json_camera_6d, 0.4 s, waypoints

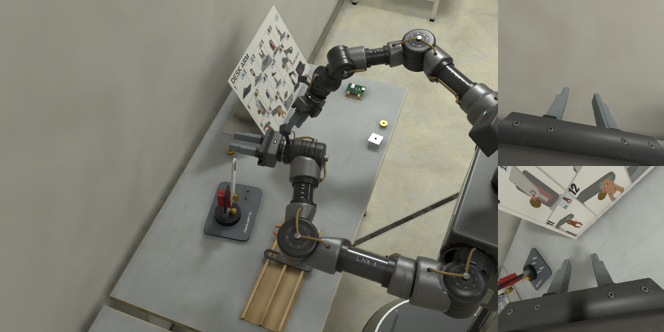R 153 -139 2095, -46 66 59, 66 -19 73, 38. L -35 -66 1686, -97 -19 15, 23 -59 78, 44. Base. Camera 1657, -3 -62 -78
{"right": {"position": [0.153, -0.139, 2.095], "rotation": [-0.597, -0.722, 0.350, 0.659, -0.192, 0.727], "gripper": 0.038}, "left": {"position": [-0.035, -0.066, 1.686], "rotation": [0.062, -0.787, -0.614, 0.233, -0.586, 0.776], "gripper": 0.044}, "base": [0.000, 0.000, 0.000]}

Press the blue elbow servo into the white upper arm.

{"right": {"position": [0.189, -0.233, 2.155], "rotation": [-0.465, -0.838, 0.287, 0.869, -0.371, 0.327], "gripper": 0.038}, "left": {"position": [-0.035, -0.066, 1.686], "rotation": [0.062, -0.787, -0.614, 0.234, -0.586, 0.776], "gripper": 0.044}, "base": [0.000, 0.000, 0.000]}
